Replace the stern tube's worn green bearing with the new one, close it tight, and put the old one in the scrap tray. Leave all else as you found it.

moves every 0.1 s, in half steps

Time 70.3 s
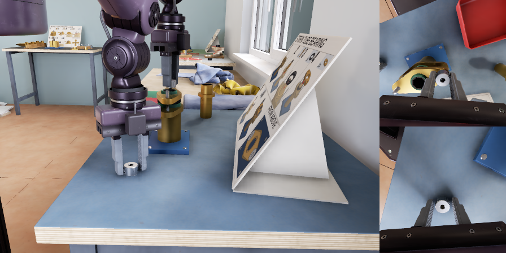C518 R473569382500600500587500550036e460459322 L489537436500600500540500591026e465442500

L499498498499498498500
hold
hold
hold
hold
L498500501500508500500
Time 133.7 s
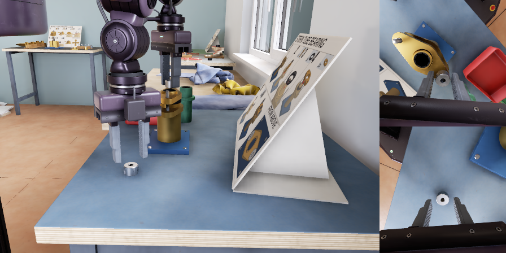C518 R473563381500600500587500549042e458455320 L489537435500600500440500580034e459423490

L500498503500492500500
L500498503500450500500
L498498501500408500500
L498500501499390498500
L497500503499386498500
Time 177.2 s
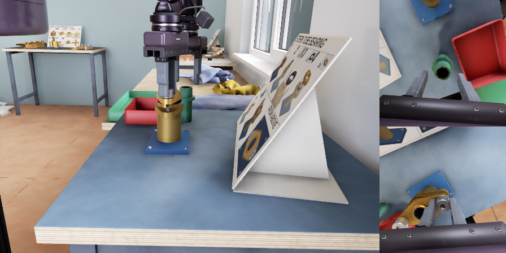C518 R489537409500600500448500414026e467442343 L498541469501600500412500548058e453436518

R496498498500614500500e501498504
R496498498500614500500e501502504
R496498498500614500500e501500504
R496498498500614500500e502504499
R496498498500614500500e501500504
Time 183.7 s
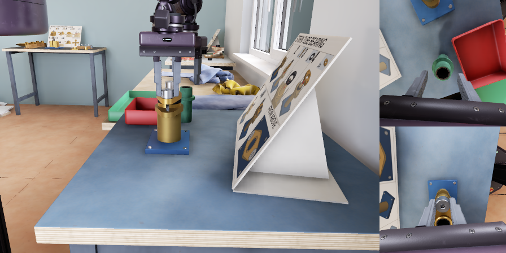C518 R489538409500600500400500505026e467442344 L498541469501600500412500548058e453436518

R496500498500616500500e501500504
R496500498500616500500e501498504
R497500500500616500500e503508500
R497500500500610500500e501502502
R496500498500568500500
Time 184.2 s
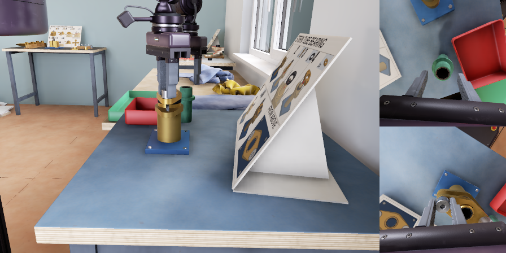C518 R489538409500600500452500588027e467442344 L498541469501600500412500548058e453436518

R497498500500526500500
hold
hold
R500498500502500499510 L497506497
L497514497
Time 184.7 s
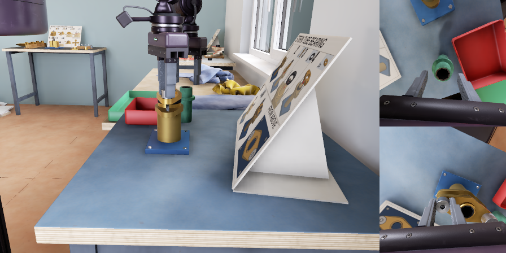C518 R489538409500600500456500590026e467442344 L498542469501600500412500548058e454436518

L499522498e512526498
L499526498498500501500e511534504
L497522500e510528502
R496500498 L497512500
hold
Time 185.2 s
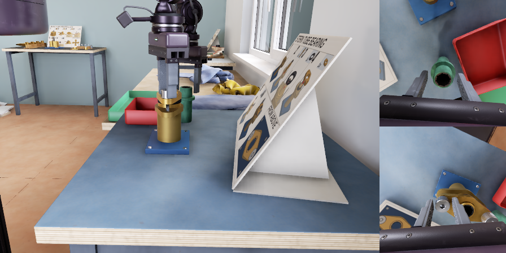C518 R489538410500600500456500590036e467442343 L498547469500600499412500548058e455442519

L497500500
L499500498502500499460
L499500498502500499460
L497500500500500500460
hold
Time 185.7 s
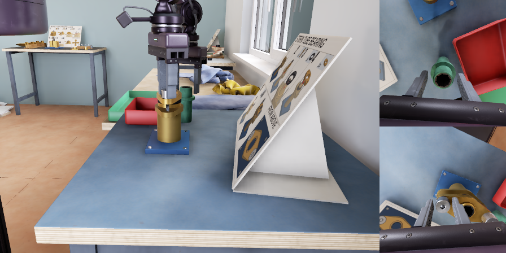C518 R489538409500600500456500590036e467442343 L498548469500600500412500548058e455442519

hold
hold
hold
L499498498500500500460
L499498498500500500490
L499498498500500500490
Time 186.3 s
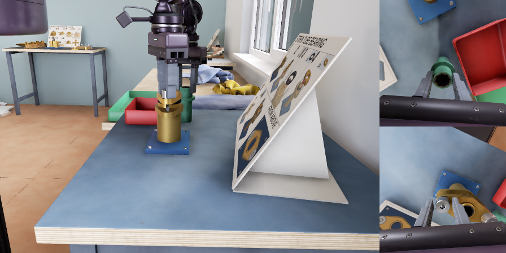C518 R489538409500600500456500590036e467442343 L498548469500600500412500548037e455442519

L497498497500500500490
hold
hold
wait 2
R499486498 L497484500
R497472497 L496466498
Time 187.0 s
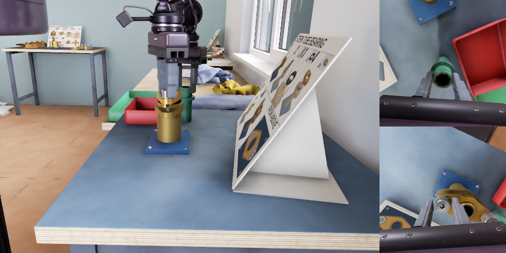C518 R489537410500600500456500590036e467442343 L498547469500600500412500548037e455442519

R497458490 L490436500
R497446481500500500540e481460490 L480412504
R497438459500500500540e467442476 L459410510
R497436437500500500540e456444456 L436424517
R497442422500500500540e454462445 L417456522
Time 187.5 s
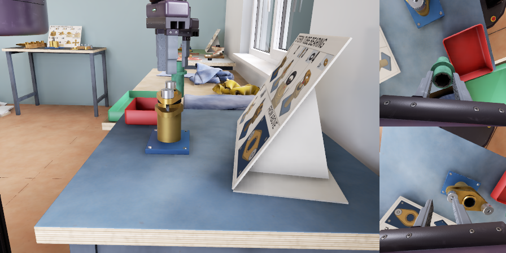C518 R489522401500600500456500590045e459430336 L490527472500600499412500548037e445433526

R499454418500500500540e453470446 L407488525
R500470425500500500540e456472459 L420518522
R500482438498500501527 L437532518
R500494459 L462532511
R501504476 L483522504
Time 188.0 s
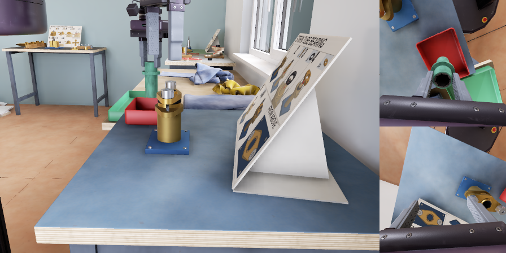C518 R489515383500600500456500590100e448425324 L471531477500600500412500548037e435438537

R500506490 L493510501
R497502497
hold
hold
hold
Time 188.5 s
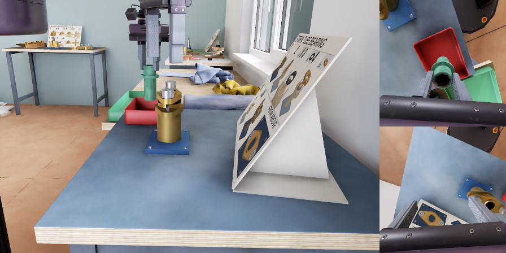C518 R489516382500600500456500590100e448425323 L471533477500600500412500548037e435439537

hold
L499508498
L497522500
L497538500
L497546500
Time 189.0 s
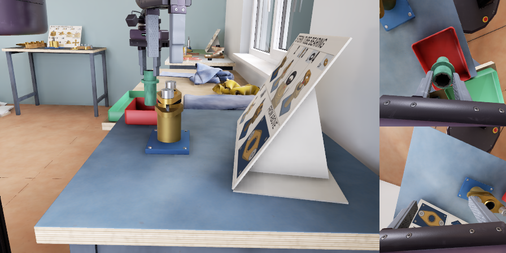C518 R489516382500600500456500590100e448425323 L471539477500600500412500548037e437441537

L497538500
L499524498
L497514500e507518499
L497510500e506518501
Le504510499
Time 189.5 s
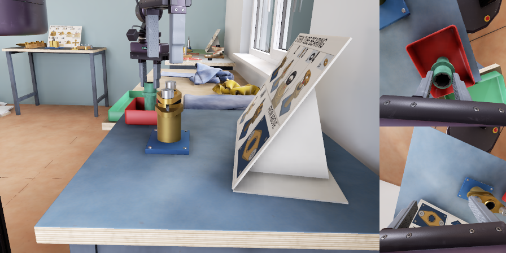C518 R489516382500600500456500590100e448425323 L471547478500600500412500548037e439446536

hold
hold
L499500498500500500515
hold
hold
hold
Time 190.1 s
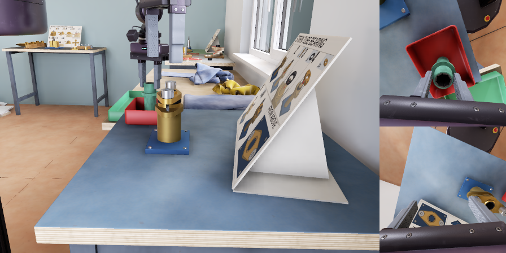C518 R489516382500600500456500590100e448425323 L471547477500600500412500548048e439446536

hold
hold
L497492500
L497482500
L496462498
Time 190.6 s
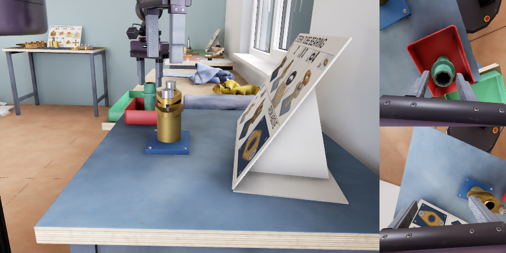C518 R489516382500600500456500590100e448425323 L471544477500600500412500548052e439445537

L494440499
L489424499500500500540
L483416498500500500540
L479420499500500500540e471464503
L476434499500500500540e472456497
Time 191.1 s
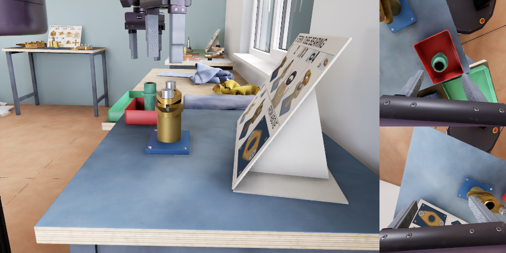C518 R489516382500600500456500590100e448425323 L467524478500600499412501548081e431439539

L477458498501500502527
L483486498501500502500
L492500499
hold
hold
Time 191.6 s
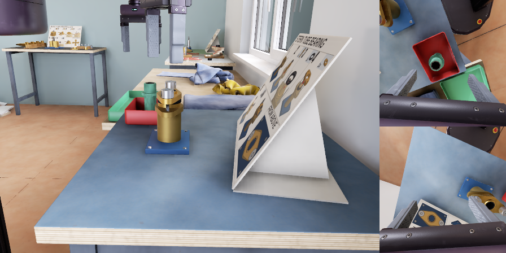C518 R490516382500600500456500590100e448425323 L465521477500600500412500548100e428435539

hold
hold
hold
hold
hold
hold
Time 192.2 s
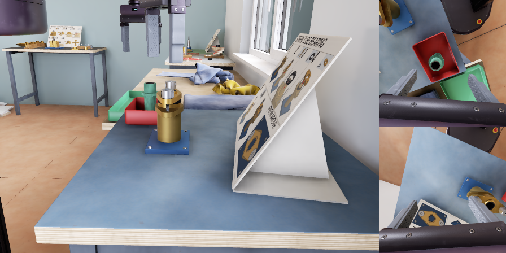C518 R489516382500600500456500590100e448425323 L465521477500600500412500548100e428435539

hold
hold
hold
hold
hold
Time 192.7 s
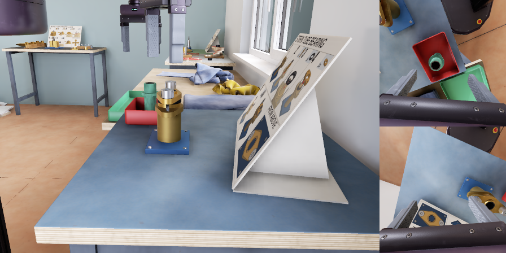C518 R489516382500600500456500590100e448425323 L465521477500600500412500548100e428435539

done
